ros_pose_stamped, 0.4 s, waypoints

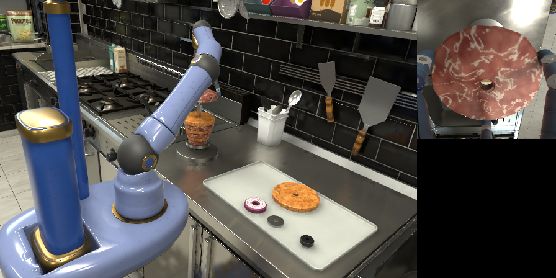R 513 319 279, 0 0 -100, -85 53 0, 142, tips 0 -83 146, 71 40 146, -71 40 146. Base. Camera -312 -729 673, 59 69 -41, 78 -63 6
pose: {position: {x: 0.5131, y: 0.3190, z: 0.2787}, orientation: {x: 0.485, y: -0.874, z: -0.001, w: 0.001}}
gripper: {position: 0.1421}
thumb: {thumb_x: 0.0000, thumb_y: -0.0827, thumb_z: 0.1457}
index: {index_x: 0.0714, index_y: 0.0404, index_z: 0.1461}
middle: {middle_x: -0.0708, middle_y: 0.0404, middle_z: 0.1461}
base: {forward: 0.0000, left: 0.0000, turn_left: 0.000}

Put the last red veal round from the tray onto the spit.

pose: {position: {x: 0.5151, y: 0.3187, z: 0.2417}, orientation: {x: 0.480, y: -0.877, z: 0.001, w: 0.001}}
gripper: {position: 0.1333}
thumb: {thumb_x: -0.0010, thumb_y: -0.0476, thumb_z: 0.1517}
index: {index_x: 0.0228, index_y: 0.0137, index_z: 0.1504}
middle: {middle_x: -0.0216, middle_y: 0.0123, middle_z: 0.1498}
base: {forward: 0.0002, left: 0.0000, turn_left: 0.000}
